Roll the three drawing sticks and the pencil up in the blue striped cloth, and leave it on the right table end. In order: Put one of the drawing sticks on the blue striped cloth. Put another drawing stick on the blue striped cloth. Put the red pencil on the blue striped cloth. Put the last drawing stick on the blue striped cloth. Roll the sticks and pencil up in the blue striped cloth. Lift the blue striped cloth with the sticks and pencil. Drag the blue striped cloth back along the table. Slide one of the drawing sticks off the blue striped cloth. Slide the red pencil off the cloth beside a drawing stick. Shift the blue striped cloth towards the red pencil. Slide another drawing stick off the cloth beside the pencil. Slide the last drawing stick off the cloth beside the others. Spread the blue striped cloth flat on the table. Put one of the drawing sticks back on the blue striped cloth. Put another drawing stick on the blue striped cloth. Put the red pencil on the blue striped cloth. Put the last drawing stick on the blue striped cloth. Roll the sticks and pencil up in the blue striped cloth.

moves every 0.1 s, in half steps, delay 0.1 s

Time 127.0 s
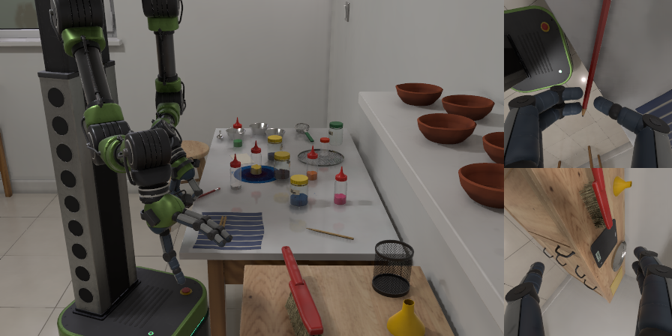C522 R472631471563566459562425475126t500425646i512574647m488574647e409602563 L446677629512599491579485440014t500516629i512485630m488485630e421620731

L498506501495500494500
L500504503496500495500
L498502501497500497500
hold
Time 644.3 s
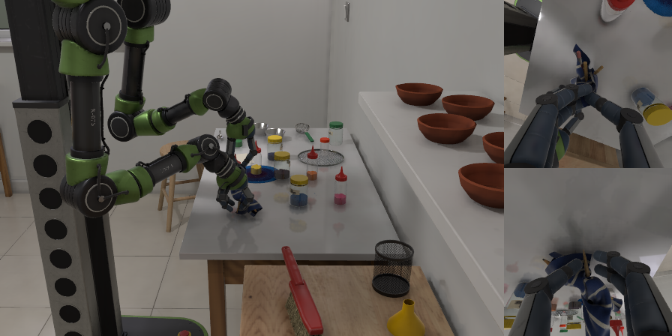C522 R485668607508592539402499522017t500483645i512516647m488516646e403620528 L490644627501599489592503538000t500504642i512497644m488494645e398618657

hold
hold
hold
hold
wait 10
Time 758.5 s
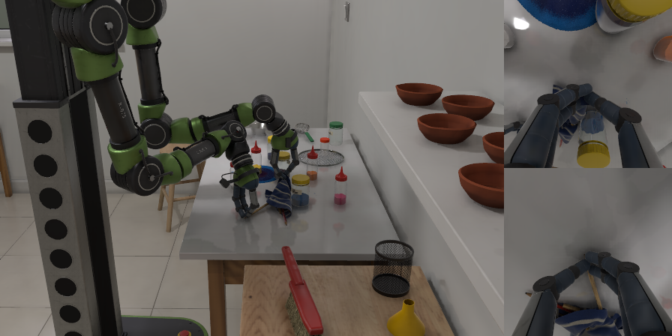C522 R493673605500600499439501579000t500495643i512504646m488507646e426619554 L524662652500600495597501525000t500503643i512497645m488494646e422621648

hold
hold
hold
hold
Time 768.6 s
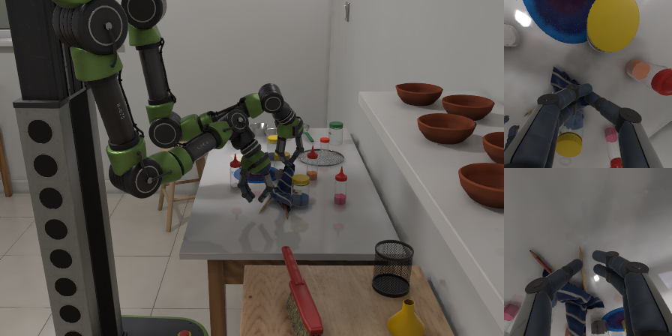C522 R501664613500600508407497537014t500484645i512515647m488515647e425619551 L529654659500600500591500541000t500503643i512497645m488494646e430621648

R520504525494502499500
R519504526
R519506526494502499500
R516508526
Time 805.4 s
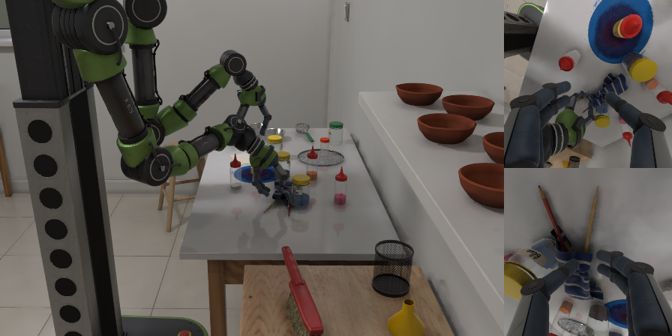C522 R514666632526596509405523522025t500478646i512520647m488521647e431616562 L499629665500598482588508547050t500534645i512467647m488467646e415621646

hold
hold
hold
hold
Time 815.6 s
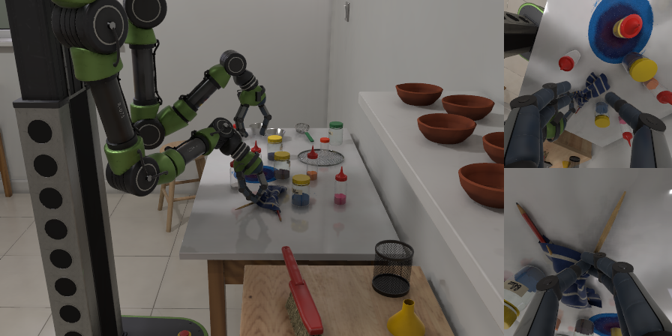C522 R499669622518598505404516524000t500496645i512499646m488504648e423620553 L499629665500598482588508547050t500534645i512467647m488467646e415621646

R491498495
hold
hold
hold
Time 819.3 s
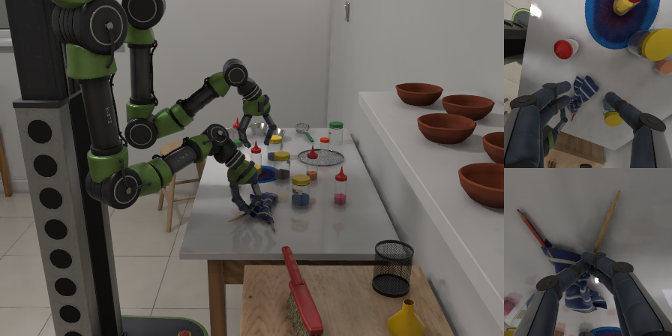C522 R494669604513599505404512524000t500496645i512499646m488504648e414621540 L502634653500599488593504536050t500534645i512467647m488467646e411621647

R494498487498500501500 L500502490500502500500
R494498487 L500502490
R495500484 L500502490502504499500
R495500484 L501502489
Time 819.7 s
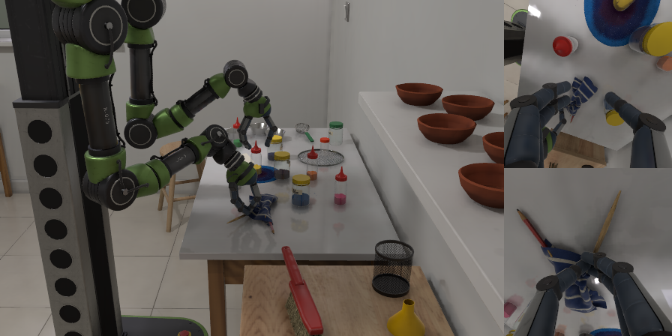C522 R494669602513599505404511524000t500496645i512499646m488504648e413621538 L502634651500599488594504535050t500534645i512467647m488467646e411621647

R495498484501500502500 L500502490503504500500
R494498487 L500502490
R495498488 L500502490502502499500
R494498487 L501504489502502499500
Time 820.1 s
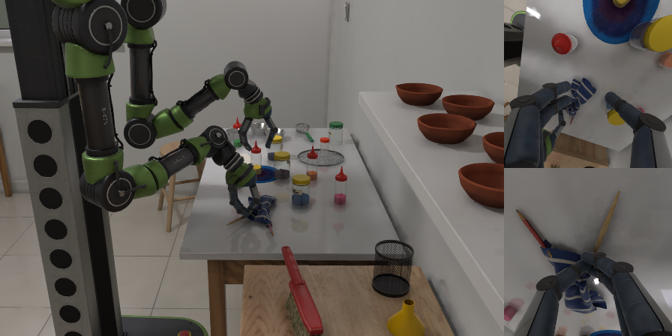C522 R493669599512599505404510524000t500496645i512499646m488504648e411621537 L503635650500599489594504533050t500534645i512467647m488467646e411621648

R496498485 L500504490502504499500
R495498484 L500502490
R496498485 L500502490
R496498485 L501502489500502500500
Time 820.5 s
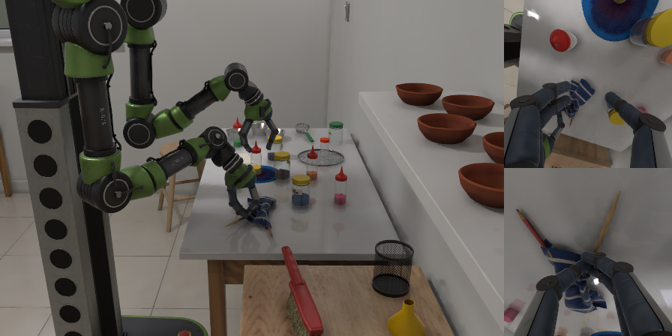C522 R492669597512599505404510524000t500496645i512499646m488504648e410621535 L503636648500600490595503532050t500534645i512467647m488467646e410621648

R496500485501500502500 L501502489502504499500
R496500485 L501502492
R496500485 L501502492
R496500485498500501500 L501502492500502500500
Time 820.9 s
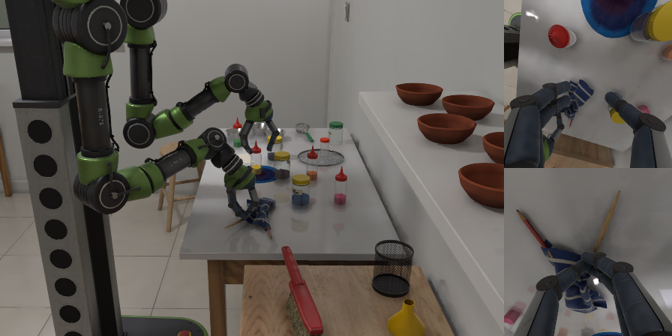C522 R492669594511599506403509524000t500496645i512499646m488504648e408621534 L504636646500600491595502530050t500534645i512467647m488467646e410621648

R497500487 L501502492
R497498490 L499502493502502499500
L499500496502502499500
L497500497
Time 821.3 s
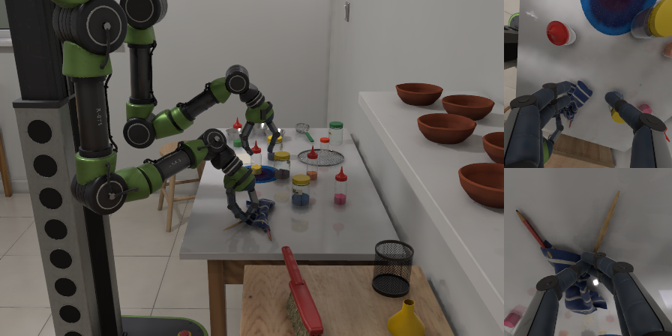C522 R491669592510599505403509524000t500496645i512499646m488504648e407621533 L504637645500600491596502529050t500534645i512467647m488467646e411621648

hold
hold
R494498499
R489500499
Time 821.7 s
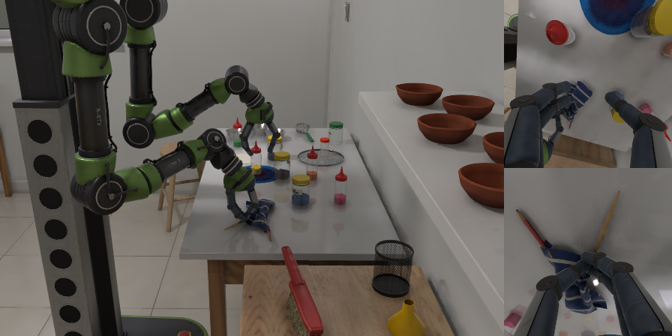C522 R491669592510599505403509524000t500496645i512499646m488504648e407621533 L504637645501600492596502528050t500534645i512467647m488467646e410621648

R482500497501498502500
R475502495500498503500
R469502494
R467502494500500503500
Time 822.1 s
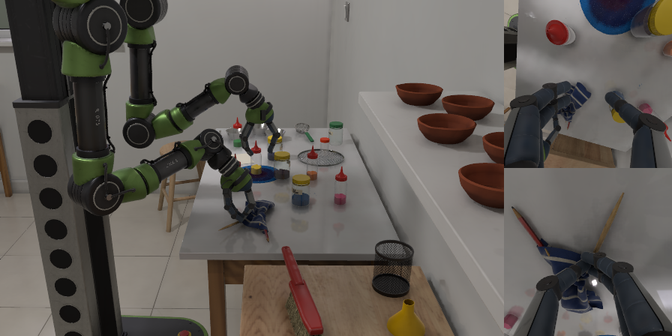C522 R488669591509599505403508524000t500496645i512499646m488504648e406621531 L504637645501600491596502528050t500534645i512467647m488467646e410621648

R468502495501500504500
R469502494
R475500495
R482498497500500503500
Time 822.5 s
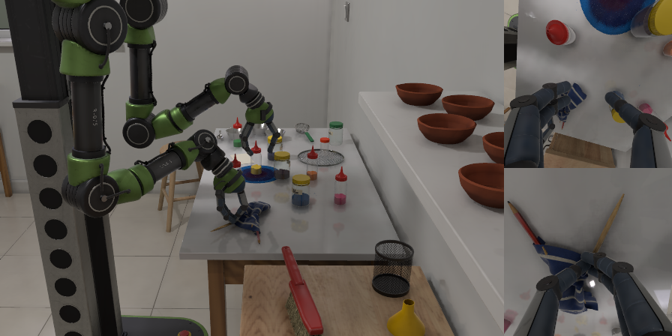C522 R483670590507600505403506524000t500496645i512499646m488504648e404621528 L504637645501600491596502528050t500534645i512467647m488467646e410621648

R490498498
hold
hold
R497500500
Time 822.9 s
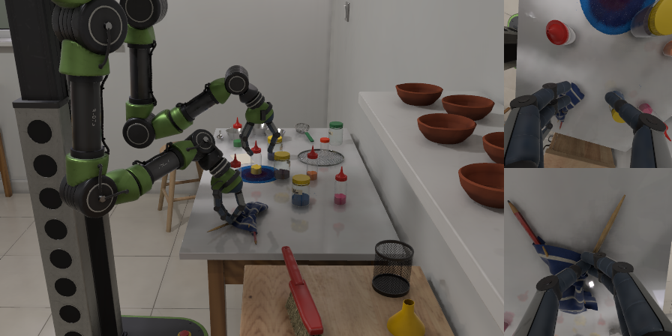C522 R481670590506600505403505524000t500496645i512499646m488504648e403620527 L504637645501600491596502528050t500534645i512467647m488467646e410621648

hold
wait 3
Rt500522487i500486492m500480489
Rt500511493i500496496m500490494
Rt500494498i500511500m500506498
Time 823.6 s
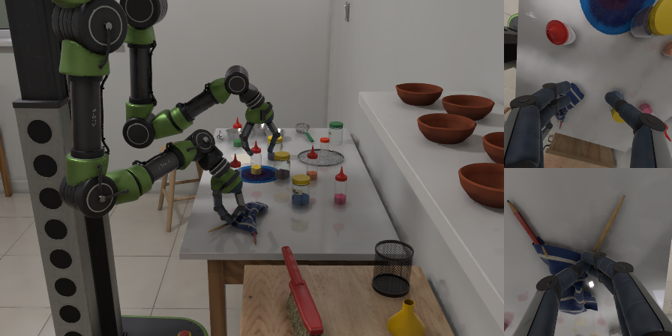C522 R481670590506600505403505524000t500496645i512499646m488504648e403620527 L504637645501600491596502528050t500534645i512467647m488467646e410621648

Rt500485500i500518501m500515500
Rt500483501i500517501m500514499
Rm500512500
Rt500495501m500505500
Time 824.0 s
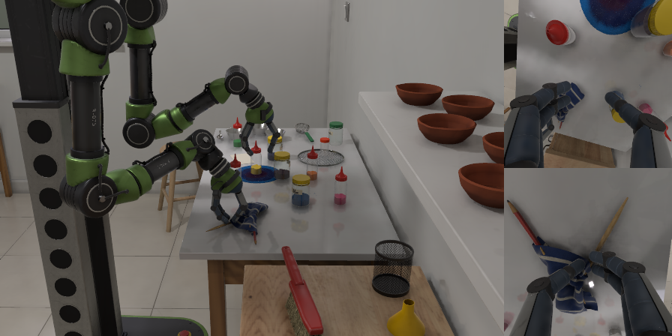C522 R481670590506600505403505524013t500484645i512513646m488515647e403620527 L504637645501600491596502528050t500534645i512467647m488467646e410621648

hold
Rt500501500
Rm500499500
Rm500499500
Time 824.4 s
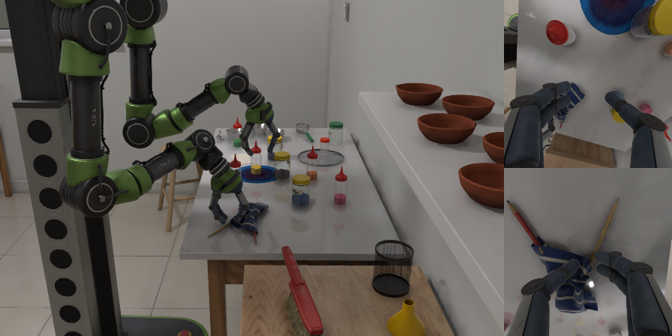C522 R481670590506600505403505524023t500479646i512518646m488520647e403620527 L504637645501600491596502528050t500534645i512467647m488467646e410621648

hold
hold
hold
L497500497
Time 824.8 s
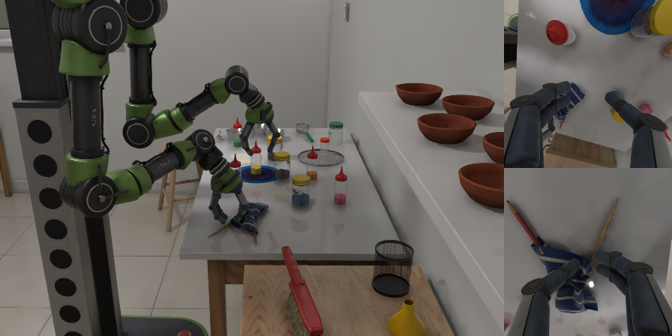C522 R481670590506600505403505524022t500480645i512518646m488519646e403620527 L504637645501600491596502528050t500534645i512467647m488467646e410621648

R497496500 L496504495
R496492498498502501500 L495506491
R496490498498504504500 L494510487503502500500
R496486498498506504500 L495514481
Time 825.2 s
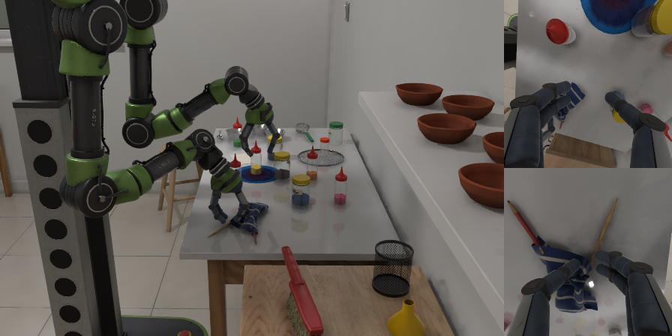C522 R481669590506600505403505524022t500480645i512518646m488519646e403620527 L504638644501600491596502528050t500534645i512467647m488467646e410621649

R495484497498506507500 L492520478503502500500
R493482495498508507500 L490524475503502500500
R492480494498508507500 L488526473503502500500
R491484489498510504500t500504499i500498500m500497499 L490526472503504500500
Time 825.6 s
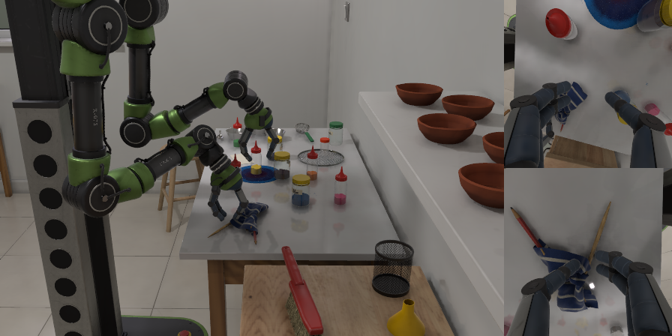C522 R480667589503600504404501527022t500480645i512518646m488519646e404621529 L503641640500600493596502527050t500534645i512467647m488467646e408621650

R490488485497512503500t500502500i500499500m500499500 L490526472
R486492480497512503500t500503500i500499500m500498500 L489526470503502500500
R485494479498512501500t500500501 L489524470504502499500
R485496479498512501500t500502500i500498500m500498500 L489524470
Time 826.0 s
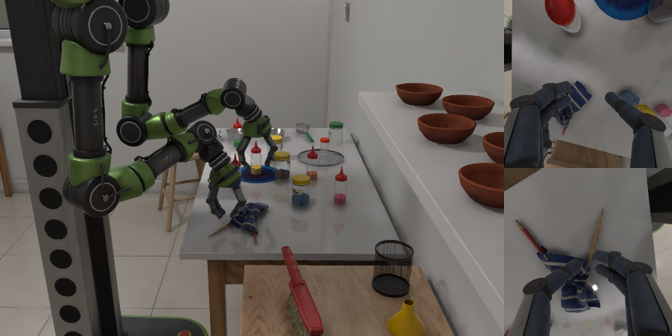C522 R479665587501600502406500534019t500482645i512517646m488518646e404621529 L501646635500600495597502526050t500534645i512467647m488467646e406620651

R485496479497512500500t500501500m500499500 L489526470503504500500
R487496477497512500500t500503499m500498500 L489526470503504500500
R487496477497512500500t500501500i500501500m500501500 L490524472
R489496478497512500500i500500501m500499500 L490522472502502499500
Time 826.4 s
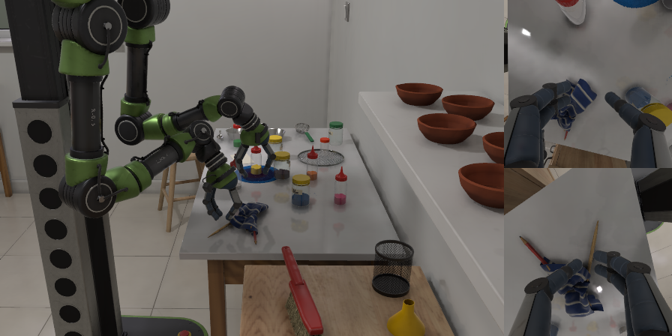C522 R476664583500600501409500540016t500484645i512516646m488516646e402620527 L500651630500600497597501524050t500534645i512467647m488467646e404620653

R489496480498512501500t500499500i500501500m500501500 L490522475503502500500
R489498483498510501500t500503499i500498499m500498499 L489518478
R491498486t500499500i500499500m500499500 L492516481502502499500
R492498491499504498500t500499500 L494510487502502499500
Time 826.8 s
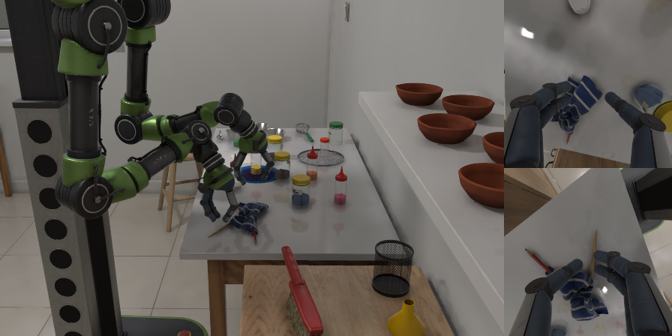C522 R475663580500600500412500547015t500484645i512516646m488516646e401620525 L498655626500600499597501523050t500534645i512467647m488467646e404620655

R495498494499504498500 L495506491
L496502495
hold
L499500498
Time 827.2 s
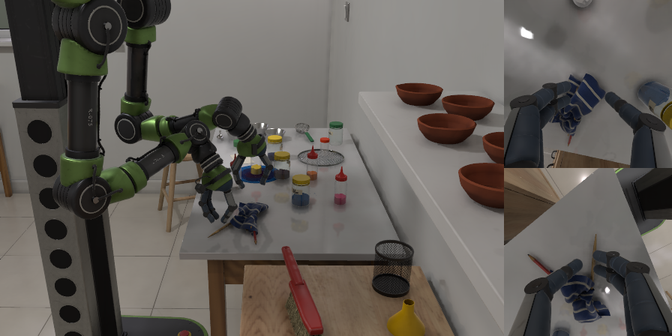C522 R474663578501600499413501549015t500483645i512516647m488515646e400620525 L497656624500600500598500522050t500534645i512467647m488467646e404620656

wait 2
R498500501 L500502500500502500500t500499500i500501500m500501500
R498502504500502500500 L502504499t500500501m500500501
R499504508500504500500 L505508496500506500500t500496500i500503500m500503500
R503504513500506500500 L506512492500508500500t500497500i500503500m500503500
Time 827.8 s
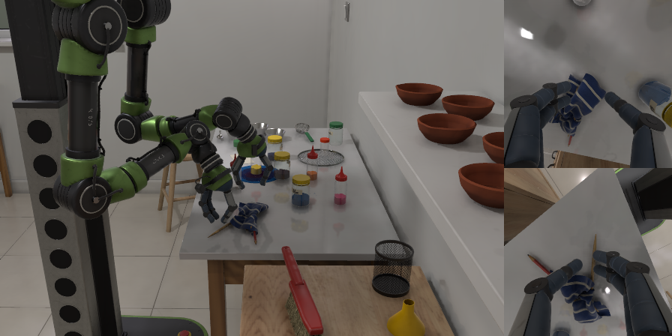C522 R474663578500600499413501549015t500483645i512516647m488515646e400620525 L498657624500600500598500521049t500534645i512467647m488467647e404620655

R503506516500508500500 L508514491500510500500t500496499i500503499m500504499
R502508519500508500500 L510516490500512500500t500491498i500507499m500507499
R504508520501508502500 L511518488500512500500t500498500i500501500m500501500
R504508520501510502500 L511520488499512498500t500494499i500505499m500505499
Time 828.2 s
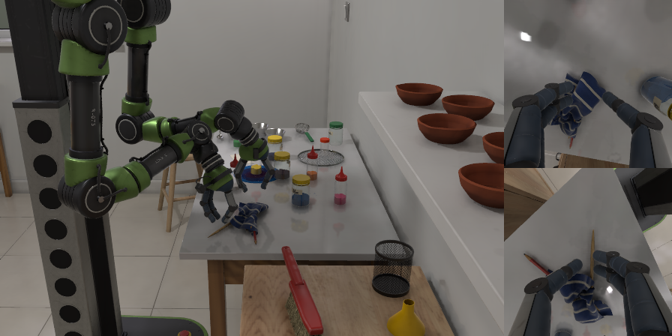C522 R474665581500600499415501553015t500483645i512516647m488515646e403620527 L499659622500600500599500516040t500529645i512471646m488471646e405620655

R504510520500510500500 L513518487499512498500t500500501i500502501m500502501
R505510522500510500500 L511518488499512498500t500497500i500503500m500503500
R504512520 L510520490500510500500t500500501i500501501
R504512517500506500500 L506524492500508500500t500497500i500502500m500503500
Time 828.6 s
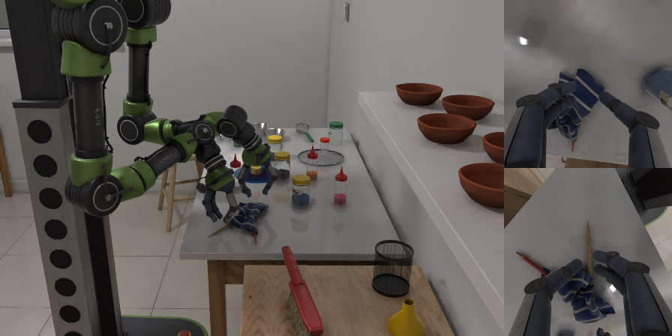C522 R475666585500600499418500558015t500483645i512516647m488515646e406621530 L502663620500600500600500508033t500525645i512475646m488475646e406620654

R503514513 L503526495t500501500i500501500m500501500
R505512509 L500524497t500501500
R502510506 L499518498
R501508504 L499512498
